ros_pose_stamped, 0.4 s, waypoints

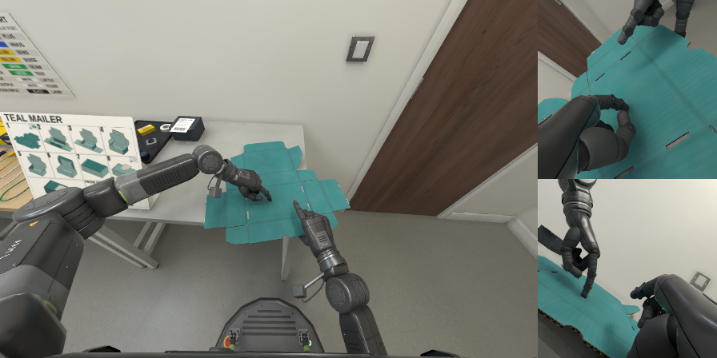R 371 -90 874, 73 23 -64, 61 20 77, 72, tips 15 -13 123, 16 105 124, 6 43 74, -10 40 66, -22 39 60. L 462 66 859, 1 -2 -100, -17 99 -2, 0, tips 33 -78 95, 29 -111 121, 6 -40 64, -10 -38 59, -22 -37 55. Base. Camera 89 2 1383, 67 1 -74, 1 -100 0
right_pose: {position: {x: 0.3709, y: -0.0902, z: 0.8740}, orientation: {x: 0.533, y: 0.733, z: 0.342, w: 0.250}}
right_gripper: {position: 0.0723}
right_thumb: {thumb_x: 0.0149, thumb_y: -0.0129, thumb_z: 0.1228}
right_index: {index_x: 0.0156, index_y: 0.1054, index_z: 0.1238}
right_middle: {middle_x: 0.0062, middle_y: 0.0434, middle_z: 0.0744}
right_ring: {ring_x: -0.0098, ring_y: 0.0401, ring_z: 0.0663}
right_little: {little_x: -0.0216, little_y: 0.0392, little_z: 0.0600}
left_pose: {position: {x: 0.4620, y: 0.0656, z: 0.8589}, orientation: {x: -0.085, y: 0.996, z: -0.010, w: 0.003}}
left_gripper: {position: 0.0000}
left_thumb: {thumb_x: 0.0328, thumb_y: -0.0777, thumb_z: 0.0948}
left_index: {index_x: 0.0292, index_y: -0.1108, index_z: 0.1210}
left_middle: {middle_x: 0.0057, middle_y: -0.0398, middle_z: 0.0643}
left_ring: {ring_x: -0.0101, ring_y: -0.0376, ring_z: 0.0587}
left_little: {little_x: -0.0219, little_y: -0.0372, little_z: 0.0548}
base: {forward: 0.0000, left: 0.0000, turn_left: 0.000}

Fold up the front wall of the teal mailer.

right_pose: {position: {x: 0.3723, y: -0.0907, z: 0.8727}, orientation: {x: 0.533, y: 0.732, z: 0.342, w: 0.250}}
right_gripper: {position: 0.0710}
right_thumb: {thumb_x: 0.0150, thumb_y: -0.0118, thumb_z: 0.1235}
right_index: {index_x: 0.0156, index_y: 0.1056, index_z: 0.1239}
right_middle: {middle_x: 0.0062, middle_y: 0.0433, middle_z: 0.0749}
right_ring: {ring_x: -0.0098, ring_y: 0.0401, ring_z: 0.0668}
right_little: {little_x: -0.0214, little_y: 0.0392, little_z: 0.0602}
left_pose: {position: {x: 0.4613, y: 0.0663, z: 0.8559}, orientation: {x: -0.085, y: 0.996, z: -0.003, w: 0.003}}
left_thumb: {thumb_x: 0.0331, thumb_y: -0.0778, thumb_z: 0.0949}
left_index: {index_x: 0.0282, index_y: -0.1094, index_z: 0.1214}
left_ring: {ring_x: -0.0102, ring_y: -0.0377, ring_z: 0.0584}
left_little: {little_x: -0.0217, little_y: -0.0373, little_z: 0.0549}
base: {forward: -0.0001, left: 0.0000, turn_left: 0.000}
